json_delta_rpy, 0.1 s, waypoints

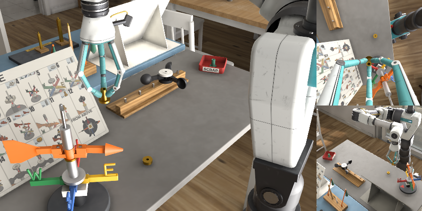R 452 62 1001, 0 0 -100, -61 79 0, 10, tips 0 -12 198, 10 6 198, -10 5 198. Base. Camera -72 625 1462, 45 -70 -55, -84 -54 0

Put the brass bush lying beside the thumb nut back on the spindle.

{"arm": {"position": {"x": -14.9, "y": 99.2, "z": 79.2}, "rotation": {"roll": -0.4, "pitch": -0.1, "yaw": 0.1}, "grip": 0.00, "thumb": {"thumb_x": 0.0, "thumb_y": 12.4, "thumb_z": -4.9}, "index": {"index_x": -14.0, "index_y": -9.4, "index_z": -6.6}, "middle": {"middle_x": 14.0, "middle_y": -9.6, "middle_z": -6.7}}, "base": {"forward": 0.9, "left": -0.8, "turn_left": 0.0}}
